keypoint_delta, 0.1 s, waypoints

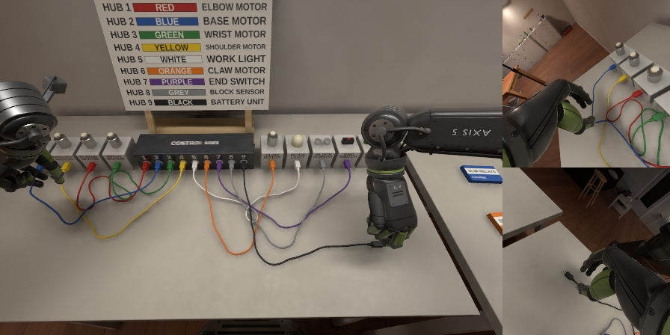R 274 471 208, 3 100 1, 22 1 -98, 22, tips 15 28 124, 24 66 125, 7 66 125, -10 40 66, -22 39 59. L -426 406 286, 0 100 4, 100 0 0, 23, tips 15 -28 124, 24 -66 125, 6 -66 125, -10 -40 66, -21 -39 60. Base. Head 0 52. Camera 551, 0 79 62, 100 0 0

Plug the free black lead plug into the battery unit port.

R504518491505500505494500494t500500500i500500500m500500500r500500500l501500499 L499500500505501500496501500t500501500i500500500m500500500r500500500l500500500 B500500500 E498499
